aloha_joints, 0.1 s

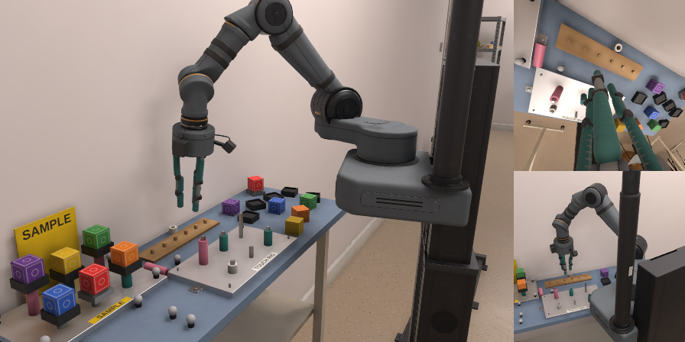R joints 31 -67 33 107 -22 43 -22, 521 113 122, 11 -6 -99, 81 -57 12, 34. Torso joints 793. Base. Camera 46 1133 543, 27 -92 -29, -96 -28 0
[0.546, -1.169, 0.578, 1.868, -0.381, 0.751, -0.383, 0.26, 0.793, 0.000, 0.000, 0.000]

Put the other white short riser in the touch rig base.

[0.576, -1.093, 0.638, 1.820, -0.414, 0.684, -0.566, 0.26, 0.793, 0.000, 0.000, 0.000]
